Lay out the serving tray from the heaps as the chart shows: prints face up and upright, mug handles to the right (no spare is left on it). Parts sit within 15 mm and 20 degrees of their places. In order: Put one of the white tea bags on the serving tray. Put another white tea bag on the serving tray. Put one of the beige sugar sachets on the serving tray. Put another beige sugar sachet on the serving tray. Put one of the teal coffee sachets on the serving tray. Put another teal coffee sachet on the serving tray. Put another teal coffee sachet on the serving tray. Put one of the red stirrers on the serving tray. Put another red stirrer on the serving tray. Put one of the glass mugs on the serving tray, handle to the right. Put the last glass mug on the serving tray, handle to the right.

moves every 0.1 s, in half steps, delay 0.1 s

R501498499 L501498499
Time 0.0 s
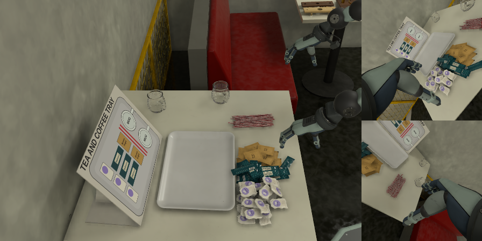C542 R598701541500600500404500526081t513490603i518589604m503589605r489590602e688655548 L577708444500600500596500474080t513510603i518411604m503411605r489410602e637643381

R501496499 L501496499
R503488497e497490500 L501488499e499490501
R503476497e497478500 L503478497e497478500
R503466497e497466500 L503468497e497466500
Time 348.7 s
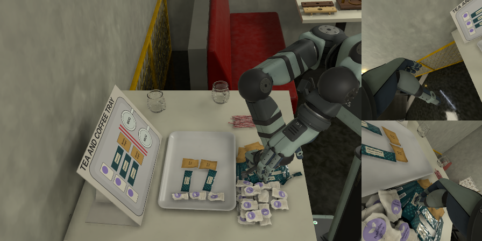C542 R546762466499600505474495596000t511536605i514543605m506538553r492535547e542656451 L544655379500600500591500542080t513510603i518411604m503411605r489410602e631590370

hold
hold
hold
hold
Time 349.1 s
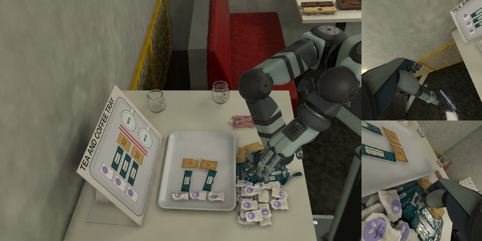C542 R546762466499600505474495596000t511536605i514543605m505538553r492536547e542656451 L544655379500600500591500542080t513510603i518411604m503411605r489410602e631590370

hold
hold
hold
hold
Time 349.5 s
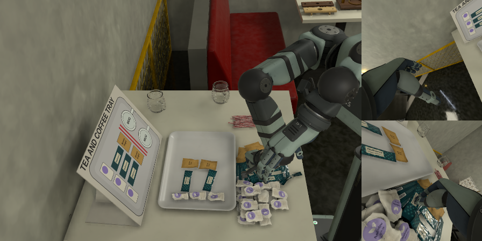C542 R546762466499600505474495596000t511536605i514543605m505538553r492536547e542656451 L544655379500600500591500542080t513510603i518411604m503411605r489410602e631590370

hold
hold
hold
hold
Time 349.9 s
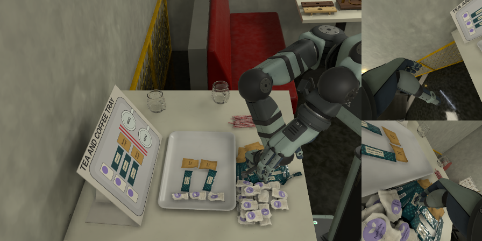C542 R546762466499600505474495596000t511536605i514543605m505538553r492536547e542656451 L544655379500600500591500542080t513510603i518411604m503411605r489410602e631590370

hold
hold
hold
hold
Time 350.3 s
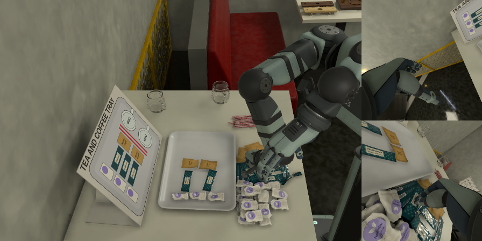C542 R546762466499600505474495596000t511536605i514543605m505538553r492536547e542656451 L544655379500600500591500542080t513510603i518411604m503411605r489410602e631590370

hold
hold
hold
hold
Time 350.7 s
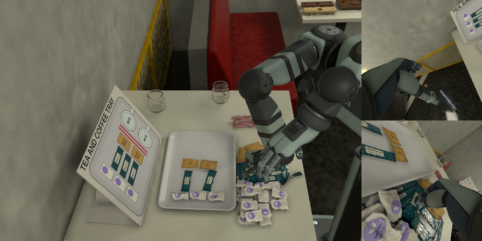C542 R546762466499600505474495596000t511536605i514543605m505538553r492536547e542656451 L544655379500600500591500542080t513510603i518411604m503411605r489410602e631590370

hold
hold
hold
hold
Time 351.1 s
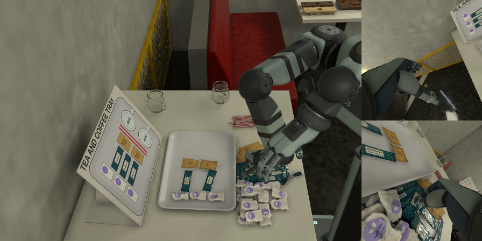C542 R546762466499600505474495596000t511536605i514543605m505538553r492536547e542656451 L544655379500600500591500542080t513510603i518411604m503411605r489410602e631590370

hold
hold
hold
hold
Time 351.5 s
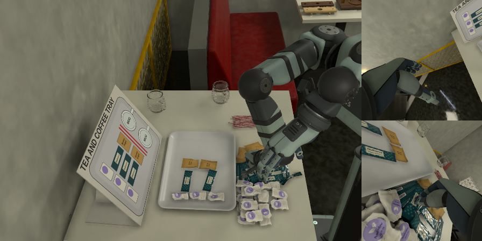C542 R546762466499600505474495596000t511536605i514543605m505538553r492536547e542656451 L544655379500600500591500542080t513510603i518411604m503411605r489410602e631590370

hold
hold
hold
hold
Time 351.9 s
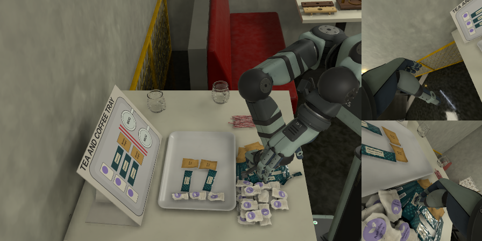C542 R546762466499600505474495596000t511536605i514543605m505538553r492536547e542656451 L544655379500600500591500542080t513510603i518411604m503411605r489410602e631590370

hold
hold
hold
hold
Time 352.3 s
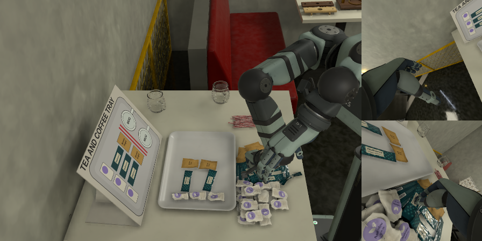C542 R546762466499600505474495596000t511536605i514543605m505538553r492536547e542656451 L544655379500600500591500542080t513510603i518411604m503411605r489410602e631590370

hold
hold
hold
hold
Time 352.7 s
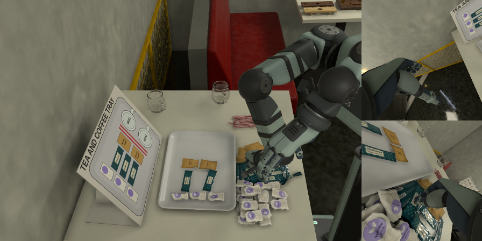C542 R546762466499600505474495596000t511536605i514543605m505538553r492536547e542656451 L544655379500600500591500542080t513510603i518411604m503411605r489410602e631590370

hold
hold
hold
hold
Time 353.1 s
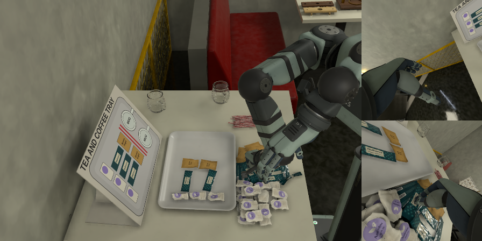C542 R546762466499600505474495596000t511536605i514543605m505538553r492536547e542656451 L544655379500600500591500542080t513510603i518411604m503411605r489410602e631590370

hold
hold
hold
hold
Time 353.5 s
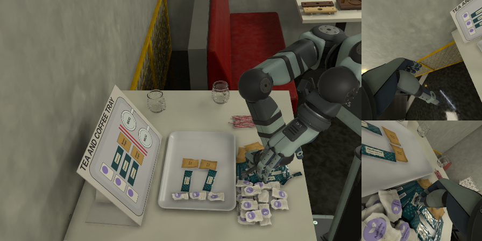C542 R546762466499600505474495596000t511536605i514543605m505538553r492536547e542656451 L544655379500600500591500542080t513510603i518411604m503411605r489410602e631590370

hold
hold
hold
hold
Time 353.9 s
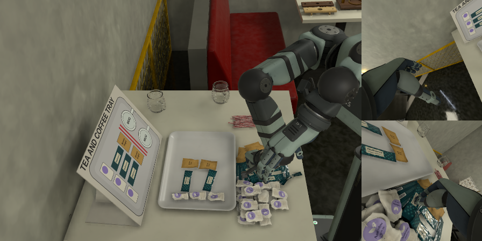C542 R546762466499600505474495596000t511536605i514543605m506538553r492536547e542656451 L544655379500600500591500542080t513510603i518411604m503411605r489410602e631590370

hold
hold
hold
hold
